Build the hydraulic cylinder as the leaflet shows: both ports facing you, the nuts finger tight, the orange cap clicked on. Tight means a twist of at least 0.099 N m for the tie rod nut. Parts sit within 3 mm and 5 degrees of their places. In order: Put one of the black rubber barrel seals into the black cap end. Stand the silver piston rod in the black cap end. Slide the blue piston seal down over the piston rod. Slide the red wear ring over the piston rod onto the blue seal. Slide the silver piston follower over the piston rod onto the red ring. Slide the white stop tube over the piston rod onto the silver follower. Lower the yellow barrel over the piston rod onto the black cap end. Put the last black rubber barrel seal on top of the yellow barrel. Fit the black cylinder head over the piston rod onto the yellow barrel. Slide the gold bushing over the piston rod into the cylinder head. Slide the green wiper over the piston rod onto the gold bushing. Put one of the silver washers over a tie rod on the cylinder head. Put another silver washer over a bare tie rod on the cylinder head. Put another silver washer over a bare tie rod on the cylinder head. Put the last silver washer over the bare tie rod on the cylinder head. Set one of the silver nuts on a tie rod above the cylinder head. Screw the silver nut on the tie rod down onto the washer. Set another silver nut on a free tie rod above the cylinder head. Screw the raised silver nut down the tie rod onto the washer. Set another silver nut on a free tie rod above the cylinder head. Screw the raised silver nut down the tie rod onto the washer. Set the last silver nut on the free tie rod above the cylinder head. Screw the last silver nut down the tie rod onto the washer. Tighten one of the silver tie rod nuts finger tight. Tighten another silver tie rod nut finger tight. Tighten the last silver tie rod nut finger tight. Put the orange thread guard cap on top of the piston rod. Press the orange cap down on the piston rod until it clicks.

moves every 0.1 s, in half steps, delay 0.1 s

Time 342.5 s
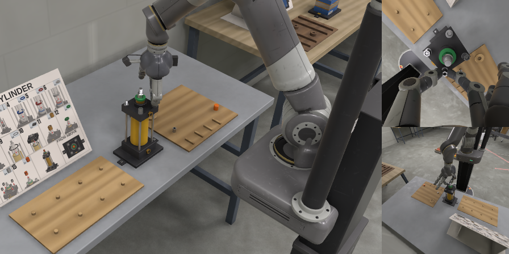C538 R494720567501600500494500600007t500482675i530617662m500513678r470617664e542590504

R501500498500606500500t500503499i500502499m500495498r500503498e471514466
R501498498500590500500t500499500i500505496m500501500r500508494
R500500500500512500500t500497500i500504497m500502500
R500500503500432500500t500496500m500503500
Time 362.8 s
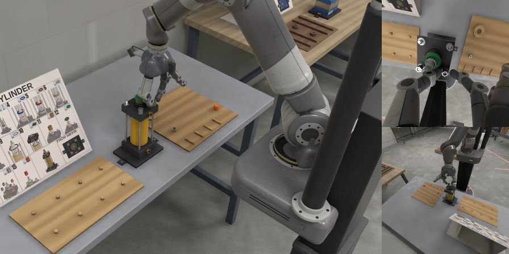C538 R494721567501600499545500589019t500478676i530625657m500520678r470622659e538592501

R497498500499394502500r500505496
R498500499499396502500
R500500500500396500500t500504500m500495500r500502498
R500498500500396500500
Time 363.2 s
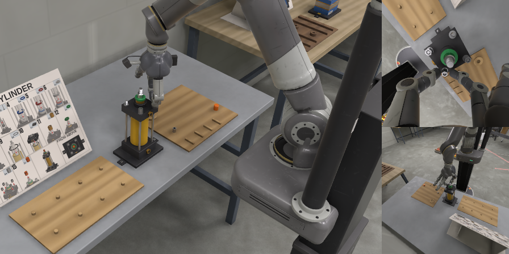C538 R494720567501600500465500594019t500478676i530625657m500520678r470625657e543590507

R500500500500446500500t500504500m500495500
R500500500500532500500t500499500m500495500e490504487
R500500500500590500500t500501500m500499500
R500500500500604500500t500506498i500497502m500492497r500497502
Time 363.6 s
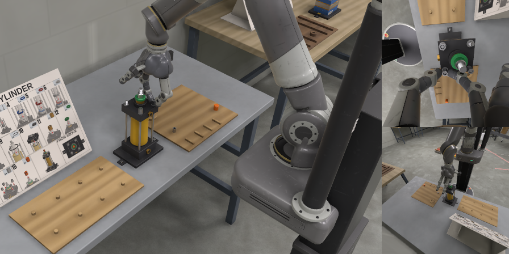C538 R494720567501600501437500578012t500480676i530625657m500515678r470625657e545589509

R503500500500606500500t500511496i500493506m500484493r500493506
R503500500500606500500t500514494i500493506m500479490r500493506
R503500500500604500500t500506498i500498501m500490496r500498502
R503500500500604500500t500499500i500504496m500501500r500504496
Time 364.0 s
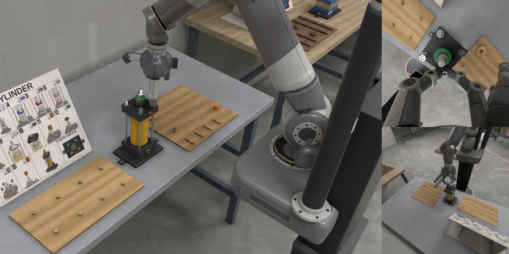C538 R494720567501600500515500599007t500482675i530619662m500513678r470619662e540591503

R503498500500556500500t500497501m500503501
R500500500500468500500t500496500m500504500
R500500500500410500500t500496500i500502499m500504500e516492521
R499500502500394500500t500498500m500504500
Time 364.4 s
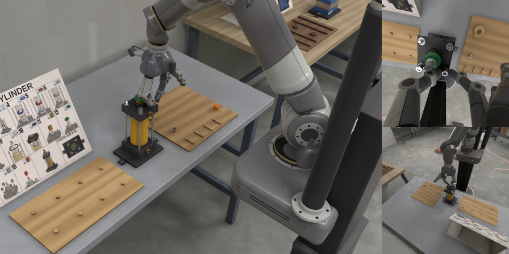C538 R494720567501600499545500589013t500479676i530623658m500516678r470623658e539592501

R497500500500394500500r500501500
R498498499500396500500i500500499m500502500r500501499
R500498500500396500500t500505500i500501499m500495500
R500498500500396500500i500501499
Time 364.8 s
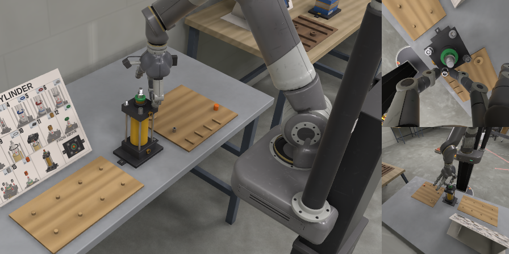C538 R494720567501600500465500594019t500477676i530623658m500520678r470625656e543590507

R498500499500444500500t500505500m500495500
R500500500500532500500t500502500m500495500
R500500500500590500500t500503499m500496498
R500502500500606500500t500508497i500495504m500488495r500503498e476508476
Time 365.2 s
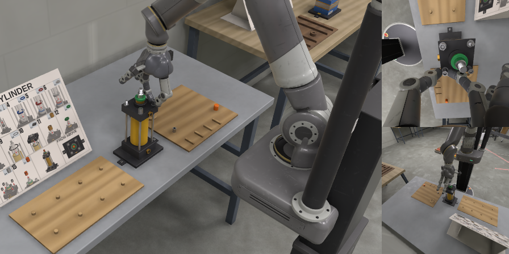C538 R494720567501600501437500578011t500481676i530625657m500515679r470619662e545589509

R502502501500606500500t500513495i500493506m500481491r500499501
R502500501500604500500t500514494i500493506m500479490r500495504
R503500500500604500500t500507497i500499501m500490496r500497503
R503498500500604500500t500499500i500505496m500501500r500501499
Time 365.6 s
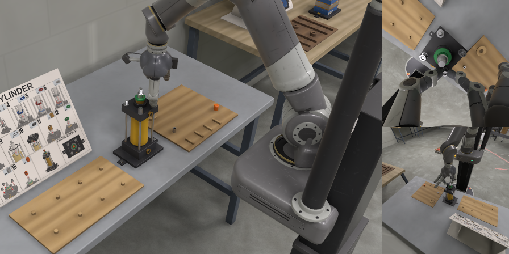C538 R494720567501600500514500599007t500482676i530619662m500513677r470618663e540591504

R501498498500556500500t500498500m500502500
R500500500500468500500t500497500i500503497m500503500
R499500502500410500500t500496500m500504500e518492519
R499500502500394500500m500503500
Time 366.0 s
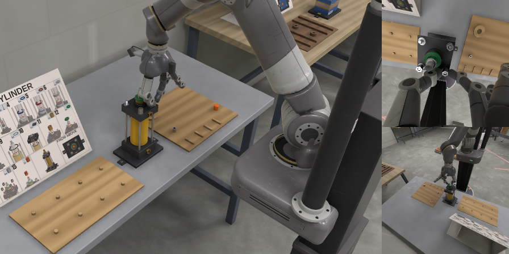C538 R494720567501600499545500589012t500480676i530623658m500516678r470616664e539592501

R498500499500394500500t500498500
R500498500499396502500t500499500i500501499m500502500r500506495
R500498500499396502500t500505500i500502499m500495500r500508493
R498500499500396500500m500495500
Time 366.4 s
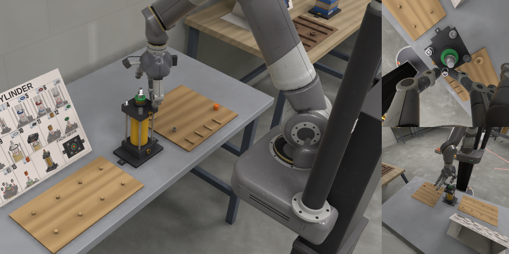C538 R494720567501600500466500594018t500477676i530623658m500519678r470617663e543590507

R498500499t500505500
R500500500500532500500t500505500m500499500
R502500501500590500500t500505498i500499501m500492497r500502498
R502500501500604500500t500509496i500495504m500484494r500499501e476508473
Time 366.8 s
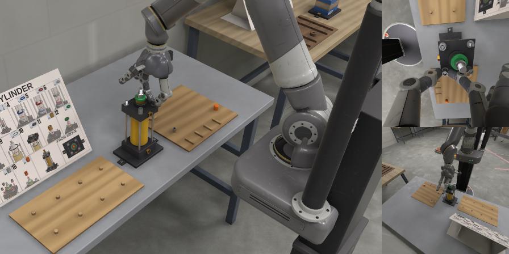C538 R494720567501600501437500578011t500481676i530625657m500515678r470622660e545589509

R500500500500606500500t500513494i500492507m500478490r500494504
R500500500500606500500i500493506r500492506
R500498500500604500500t500506498i500499501m500490496r500498502
R501498498500604500500t500499500i500504496m500501500r500505496
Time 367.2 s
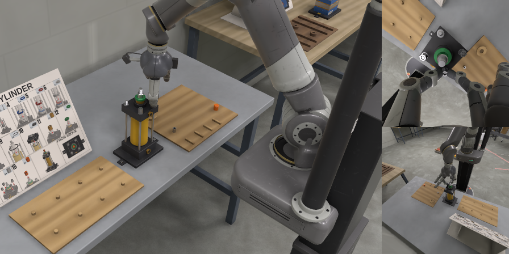C538 R494720567501600499514500599007t500482676i530619662m500513677r470616664e540591503

R501498498500580500500t500498500m500502500
R500500500500536500500t500497500m500503500
R502500501500508500500t500496500m500503500r500501500
Rr500501500
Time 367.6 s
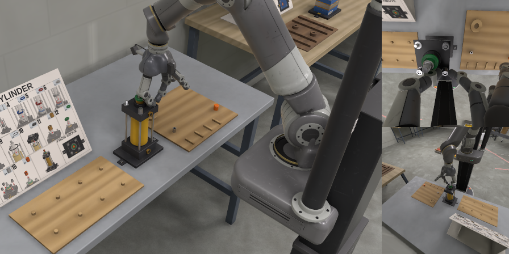C538 R494720567501600499566500575012t500480676i530622659m500516678r470620661e537593499

R500500500t500498500i500501500m500503500
R498500499500474500500i500501499r500502498
R499500502500432500500i500501499m500502500r500504497
R500500503500404500500i500501499
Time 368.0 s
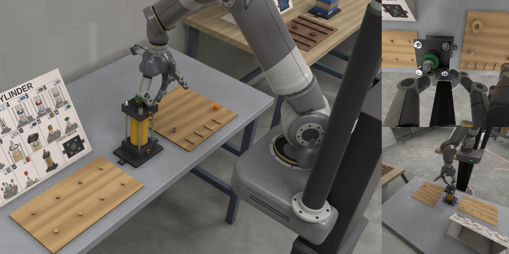C538 R494720567501600499560500580018t500477676i530623658m500519678r470621661e537593500

R500500500500396500500r500502498
R498498499500394500500
R500498500500394500500r500503497
R500500500500396500500t500505500m500495500r500503497
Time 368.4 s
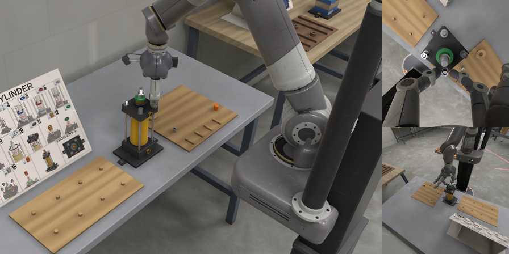C538 R494720567501600500485500599019t500477676i530624657m500520678r470622660e543590506

R500500500500396500500e515496517
R500500500500446500500t500505500m500495500
R500500500500532500500t500501500m500495500
R500500500500588500500t500503499m500496499r500503497
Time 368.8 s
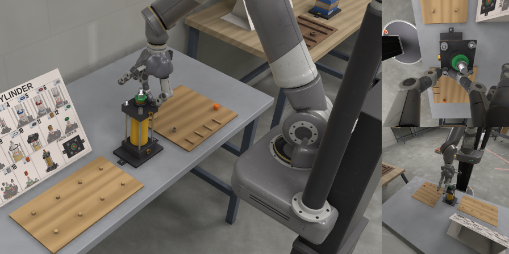C538 R494720567501600501427500569012t500480676i530624657m500516678r470621660e546589509

R500500500500604500500t500508497i500496504m500489495r500501499
R502500501500606500500t500513494i500493506m500482491r500497503
R503500500500606500500t500514494i500493506m500480490r500494505
R503500500500606500500t500507497i500499501m500490496r500498502
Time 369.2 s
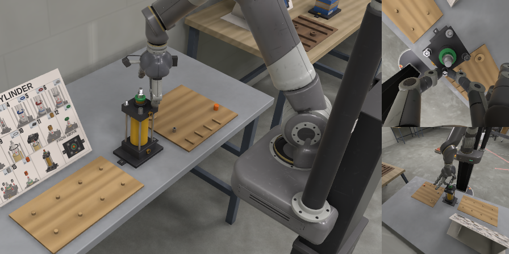C538 R494720567501600500493500600008t500482676i530621660m500513677r470619662e542591505

R503498500500604500500t500499501i500505496m500501501r500503498e474512469
Rt500498501m500502501
R500500500500468500500t500497500i500503497m500504500
R500500503500410500500t500496500m500504500
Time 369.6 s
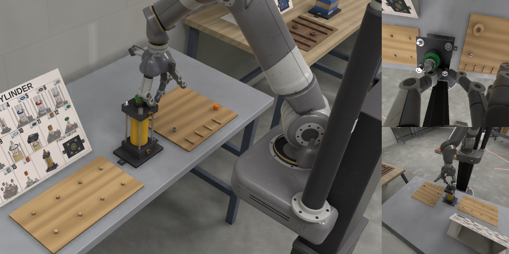C538 R494720567501600499557500582011t500481676i530622659m500515678r470619662e537593500

R499500502500396500500
R498500499500394500500i500503497m500502500
R498500499500394500500m500502500r500501499
R500498500499396502500t500506500m500495500r500504496
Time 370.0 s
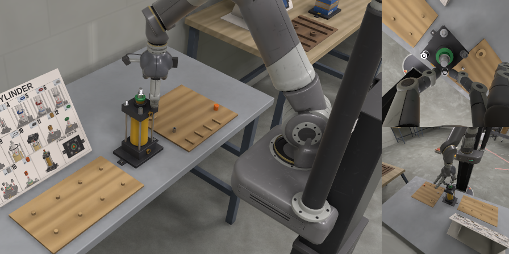C538 R494720567501600500485500599018t500477676i530620661m500519678r470620661e542590506

R500498500499396502500
R500500500500444500500t500506500
R500500500500532500500t500501500
R500500500500590500500t500506497i500503497m500491496r500499501
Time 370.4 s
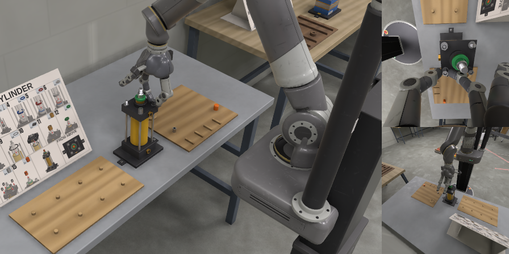C538 R494720567501600501427500569011t500481677i530620661m500516679r470624657e546589510

R500500500500606500500t500511495i500499500m500484493r500495505e474508471
R502500501500606500500t500515494i500496504m500478490r500493506
R500500500500604500500t500514494i500494505r500492506
R502498501500604500500t500507497i500499500m500490496r500499501
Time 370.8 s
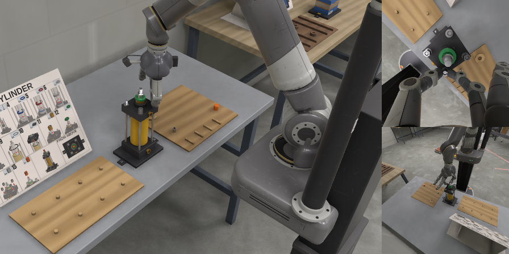C538 R494720567501600500494500600007t500483676i530616664m500513678r470621661e542591505

R502498501500604500500t500499500i500503497m500501500r500506495
Rt500498500i500504497m500502500
R500500500500468500500t500498500i500504497m500503500
R500500500500410500500t500497500m500504500r500504496
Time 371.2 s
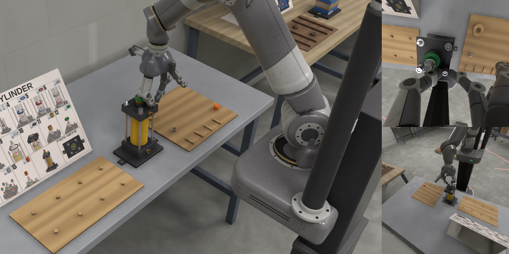C538 R494720567500600499557500582011t500481676i530617663m500515678r470620661e538592500

R499500502500396500500t500497500i500499501r500503497
R497498500500394500500i500498502
R498500499500394500500i500498501r500503497
R500500500500396500500t500505500i500507494m500495500r500506495
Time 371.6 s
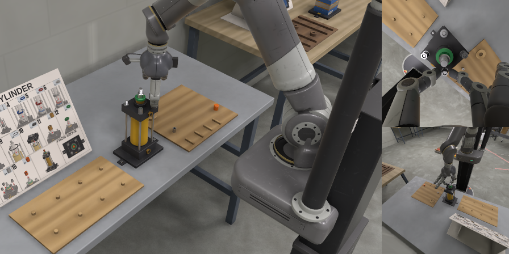C538 R494720567501600500485500599017t500478676i530618663m500519678r470619662e543590506

R500500500500396500500m500495500
R500500500500444500500t500505500m500495500
R500500500500532500500t500501500m500495500
R500500500500590500500t500506498i500500499m500493497r500500499e479506475
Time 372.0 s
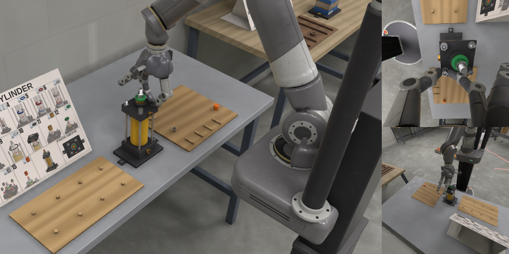C538 R494720567501600501427500569011t500481676i530624658m500515678r470624658e546589510

R502500501500604500500t500511495i500496504m500485493r500496504
R501500498500606500500t500515493i500493506m500479489r500493506
R503498500500606500500i500492506m500480491r500492506
R503498500500604500500t500507498i500498501m500490496r500498501
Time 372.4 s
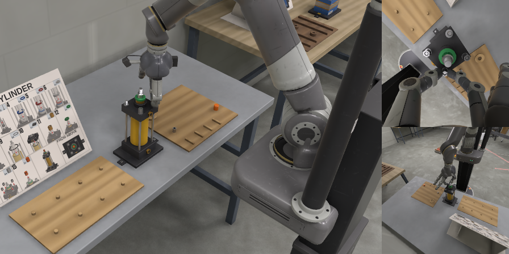C538 R494721567501600500494500600007t500482676i530621660m500513678r470621660e542591505

R501498498500604500500t500499500i500505496m500500501r500505496
R500498500500580500500t500498500m500502500
R500498500500536500500t500497500m500503500
Rt500496500m500503499
